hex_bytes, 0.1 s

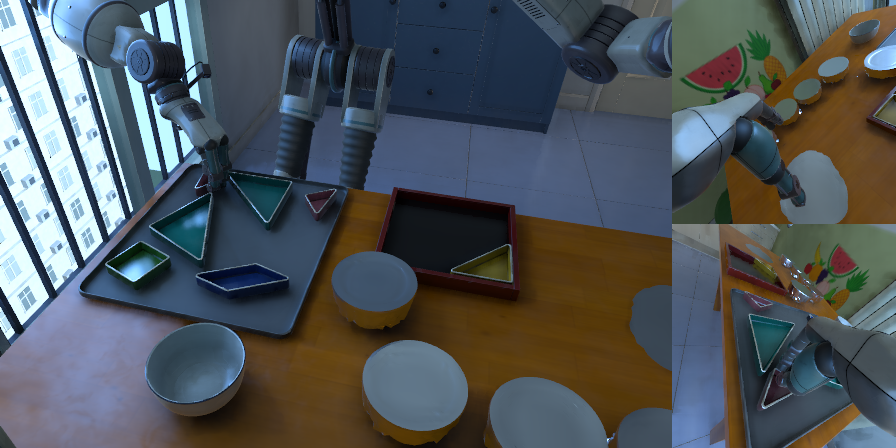R -236 565 867, 7 99 -9, 64 -11 -76, 0, tips 21 49 153, 29 67 154, 6 67 154. L 524 366 506, 0 100 0, 53 0 85, 119, tips 21 13 152, 30 -130 154, 6 -130 154. Camera 596, 1 62 79, 100 -2 0

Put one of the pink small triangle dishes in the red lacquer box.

8008007FA800800800FFF800800800800800800800800800800800800800800800000800800800800800800800800800
